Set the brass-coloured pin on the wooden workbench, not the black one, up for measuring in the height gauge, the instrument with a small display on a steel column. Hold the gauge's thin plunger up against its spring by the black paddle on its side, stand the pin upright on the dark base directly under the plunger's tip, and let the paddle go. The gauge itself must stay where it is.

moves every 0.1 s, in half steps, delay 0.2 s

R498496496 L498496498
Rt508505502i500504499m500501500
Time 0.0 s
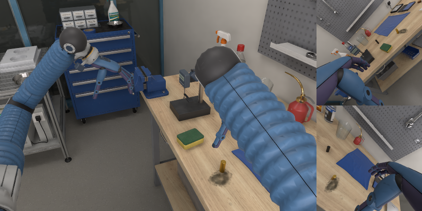C533 R547600364500600500595500532116t515473639i523611642m506611642r489611637e546574236 L452612446500600500405500468116t515527639i523389642m506389642r489389637e341639466

Rt539529504i501518493m500510500r500505499
Rt568567490i502529487m499533495r498520496
Rt564601466i503540475m499542490r495534488
Rt519612446i502526483m498546478r493540480
Rt483583454i501513489m499527483r495526484
Ri501509491m499512489r497513489
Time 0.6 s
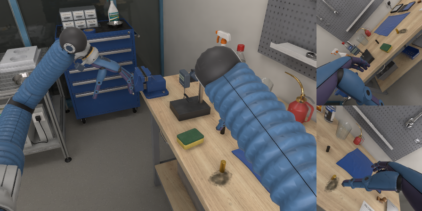C533 R547600364500600500595500531079t592554621i526648624m505649636r486639630e546574236 L452612446500600500405500468116t515527639i523389642m506389642r489389637e341639466

Rt482513495i501505495m500499500r499506494
Rt493497508i502493507m500461523r500489509
Rt489487516i503480517m500392514r504432526
Rt481480518i503466525m501368460r508377495
Rt473479514i502472518m501407424r508388441
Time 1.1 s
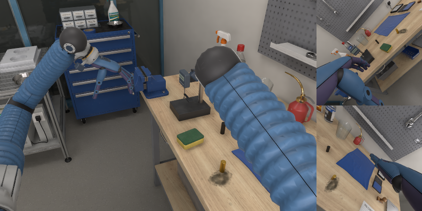C533 R547600364500600500595500532021t565614590i528654619m504646637r482653621e546574236 L452612446500600500405500468116t515527639i523389642m506389642r489389637e341639466

Rt480488507m501469434r505439422
Rt488493502i499491504
Rt496496501m500501493
Rr500501496
Rt499498500 Li499500500m500502500
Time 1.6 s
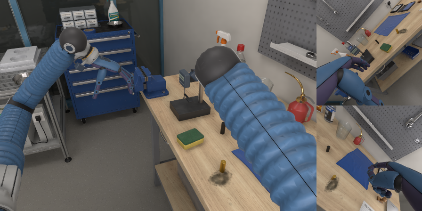C533 R547600364500600500595500532000t536592607i530620641m505530570r491528564e546574236 L452612446500600500405500468116t515527639i523389642m506389642r489389637e341639466

Li497500500m499521499r500512501
Li495500500m499554482r499550491
Li493500500m500568458r500573464
Lm501552443r502563437
Lr502531444
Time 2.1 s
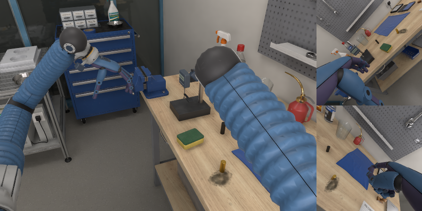C533 R547600364500600500595500532000t535590607i529619642m505530568r491529562e546574236 L452612446500600500405500468103t515527639i519389642m505429633r489422635e341639466

hold
Lm500501494r501500491
Lt500499500
L504498494498500498500t500496502i500504500r500500499
L512500490496498496500t500493502i500508500r500500499
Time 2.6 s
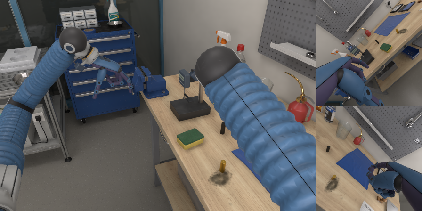C533 R547600364500600500595500532000t535590607i529619642m505530568r491529562e546574236 L452612446500600500405500468084t515527639i515389642m506466582r491469572e341639466

L530506483492496492500t500490502i500510500
L548514475486494488500t500489501i500510500
L565520467480492484500t500491503i500510500
L577524461476492480500t500488501i500511500
L583528459474490478500t500488501i500511500
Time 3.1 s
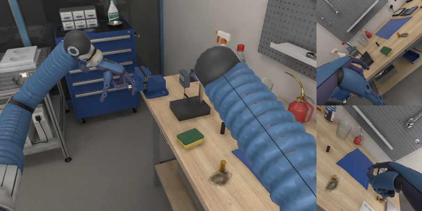C533 R547600364500600500595500532000t535590607i529619642m505530568r491529562e546574236 L460615442506599492406503465067t515516641i515401642m506466581r491469570e342638466

L585530458472490476500t500489499i500511500
L585530458472490476500t500495499i500511500
L585528458474490476500i500511500
L585528458474490476500t500498498i500511500
L585530458472490476500t500495498i500505500
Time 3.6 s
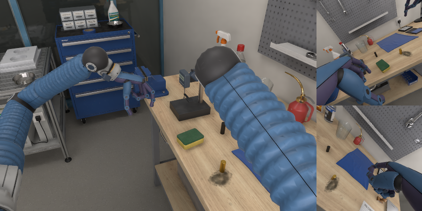C533 R547600364500600500595500532000t535590607i529619642m505530568r491529562e546574236 L483623431526592471411512456046t515503646i515419642m506466581r491469570e345635467

L585532458472490476500t500495500i500505500
L585532456472490476500t500493501i500503500
L585530456474488476500t500491501
L585530458474488476500t500495501
L583530457474490478500t499495500
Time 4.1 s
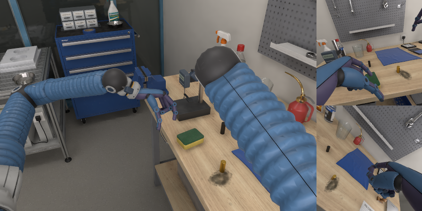C533 R547600364500600500595500532000t535590607i529619642m505530568r491529562e546574236 L507631419547576454418517445034t515496643i515429642m506466581r491469570e352625470

L581532457474490478500t499499500i500501500e568436513
L577536455478492480500t499492501i500508498m501500498r500500499e582448511
L573540455482494484500t499498500i499500500m501501500r500500501
L563540457486494488500t499496501i500502500r500499500
R498496498 L549538459t499500500i500495501r500500501
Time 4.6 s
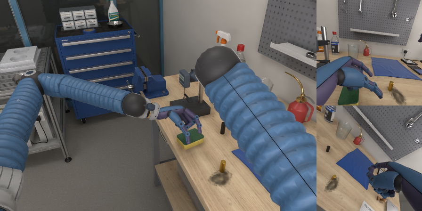C533 R547600364500600500595500532000t535590607i529619642m505530568r491529562e546574236 L530639408563555445427518435025t516489644i515434641m506465580r491469570e370610473

L535530467496498496500t499499500m500501500
L522518478
L510508488
hold
hold
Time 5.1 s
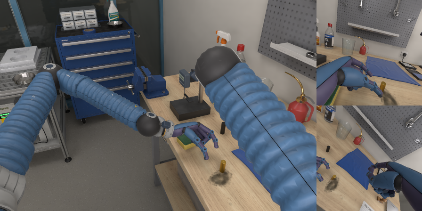C533 R547600364500600500595500532000t535590607i529619642m505530568r491529562e546574236 L540647401566549443429518432027t516489644i515429642m506465580r491469571e384607474

hold
hold
hold
L498494498
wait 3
L502498494
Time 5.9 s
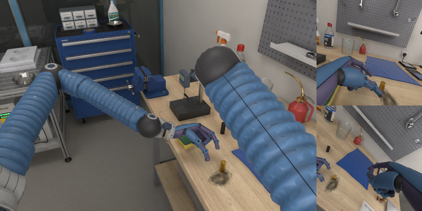C533 R547600364500600500595500532000t535590607i529619642m505530568r491529562e546574236 L540647401566549444429518432027t516489644i515429642m506465580r491469571e384607474

L506500490
L512506486
L518510482
L524514478
L526518476502502500500
L526516476
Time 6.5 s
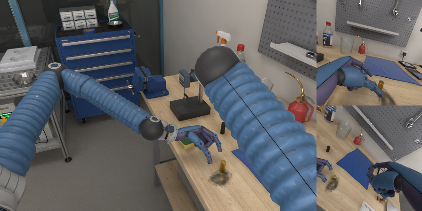C533 R547600364500600500595500532000t535590607i529619642m505530568r491529562e546574236 L544650398566549444429518432027t516489644i515429642m506465580r491469571e391605474

L522514478
L514508484
L508504490
hold
hold
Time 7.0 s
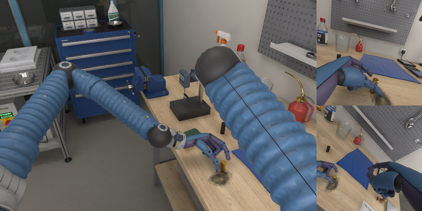C533 R547600364500600500595500532000t535590607i529619642m505530568r491529562e546574236 L550654393566550443428518433027t516489644i515429642m506465580r491469571e399605473

hold
L498496496t499497500i500503500
Lt499496500i500505500
L498496496t499496500
Lt499496500i500505500
Lt499495500i500505500
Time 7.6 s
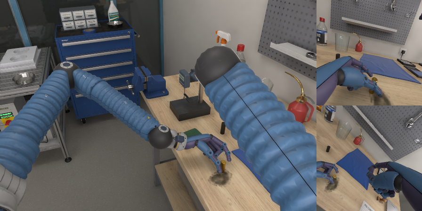C533 R547600364500600500595500532000t535590607i529619642m505530568r491529562e546574236 L550654393566550443428518433024t516488644i515433642m506465580r491469571e400605473

Li500505500
Lt498495500i500505500
Lt498495500i500505500
Lt498495500i500505500
Lt499495500i500505500
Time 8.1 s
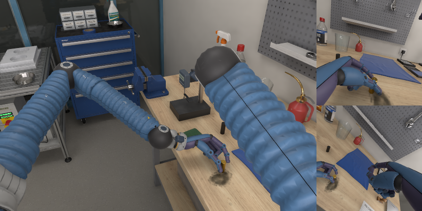C533 R547600364500600500595500532000t535590607i529619642m505530568r491529562e546574236 L550654393566550443428518433017t516484644i515440642m506464580r491469571e400605473

Lt499495500i500505500
Lt499495500i500505500
Lt499495500i500505500
Lt499499500i500502499
Lt499495500i501505497m500502499r500500498
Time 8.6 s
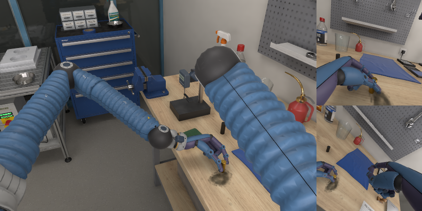C533 R547600364500600500595500532000t535590607i529619642m505530568r491529562e546574236 L550654393566550443428518433011t516481644i515446643m506464580r491469571e400605473

Lt499490501i501509496m500501496r500500496
Lt499487501i501510496m500500496
Lm500500496r500500496
Lt499490500i501510496m500500496r500499496
hold
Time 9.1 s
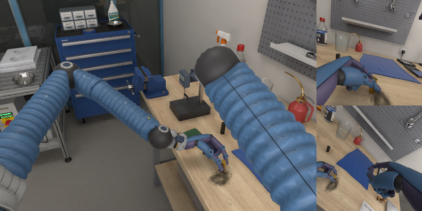C533 R547600364500600500595500532000t535590607i529619642m505530568r491529562e546574236 L550654393566550443428518433008t516478645i515447642m506464578r491469567e400605473

R498498498 Lm500500496r500499496
R498500506504500502500 L500490496
R496504516508498506500 L498480498t499491500m501500496r500499497
R493512534512494512500 L496462500r500499497
R489520552518492516500 L494446504
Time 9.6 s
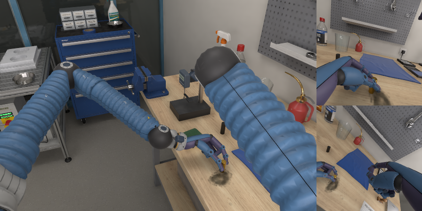C533 R547601365499600501595501532000t535590607i529619642m505530568r491529562e547575237 L550654393566550443428518433008t516478645i515447642m506463575r491467562e399604473

R487526568524492520500 L490430514m500500496r500499498
R485530576528492524500 L484424524500498500500
R485534580530490525500 L473430540r500498499
R485534582530490525500 L465444553500496500500m500500496
R485534582530490525500 L455464569500492500500
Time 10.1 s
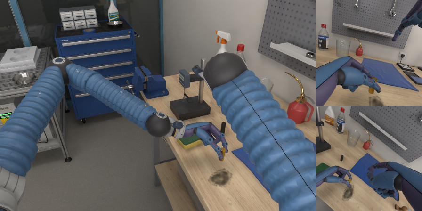C533 R543608383480596519591511539000t535590607i529619642m505530568r491529562e551590246 L547639397566549444429518432008t516478645i515447642m506463573r491466558e390599473

R485534584530490527500 L449480579500490500500
R487536584530492527500 L444490587500488500500m500500496
R485536584530492527500 L442494589500488500500
R485536582532490525500 L440496589502488500500
R485536582532490525500 L442496589502488500500
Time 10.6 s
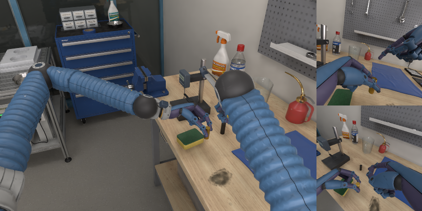C533 R538617407457582538584520551000t535590607i529619642m505530568r491529562e552610257 L535633418571549449435518427008t516478645i515447642m506462570r491464558e366610473

R485536582530492527500 L442496589500486500500
R483538584530492527500 L442494589500486500500e430580481
R481542582528492522500 L442494589500488500500e436574477
R475546576524494518500 L442496587500488500500e440566475
R467552567516496512500 L446498587500488500500e450560475
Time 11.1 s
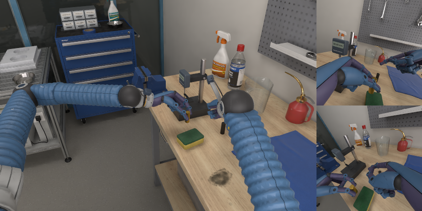C533 R533626430437558551573523564000t535590607i529619642m505530568r491529562e548633271 L520633443576549458444518419008t516478645i515447642m506462569r491464558e346632468

R461554559510498508500e479520546 L454500587502488500500e458546477
R457550551e489474534 L469504583502488500500e472528484
R459540541e493452530 L483514582500486500500e486514492
R463524535e489450532 L497516580500486500500
R469512529e487456532 L505522578500488500500
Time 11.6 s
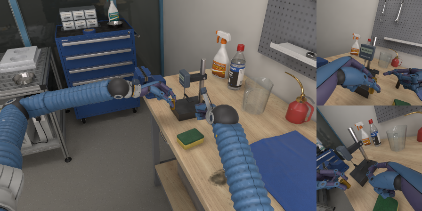C533 R523639447430547554569523569000t535590607i529619642m505530568r491529562e544635281 L509635466580550466452518414008t516478645i515447642m506462569r491464558e336643463

R478500522e488464528 L509522570500490500500
R484494514e490470524 L507520560500490500500
R490482506e492470520 L503510542502492500500
R494474500e494470514 L502504524502494500500
R498472496e496472510 L500498508
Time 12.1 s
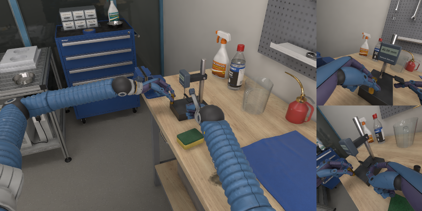C533 R517642454431547555569523568000t535590607i529619642m505530568r491529562e543625285 L511641486583550474461518410008t516478645i515447642m506462569r491464558e337642464

R498474496e496474508
R498480496i501499500e494484512
R498484498e494496510 Li502509497m501500497
Ri502499500e494504512
Ri502500500
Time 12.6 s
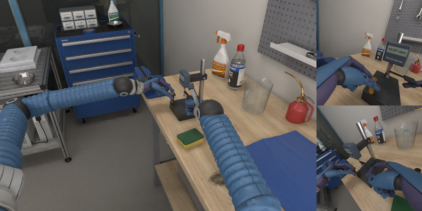C533 R517637454431547555569523568000t535590607i528618642m505530568r491529562e543617285 L511642488583550476462518409008t516478645i515447642m506462569r491464558e338641464

R500492498
hold
hold
R498496496i502501499 L498496498
hold
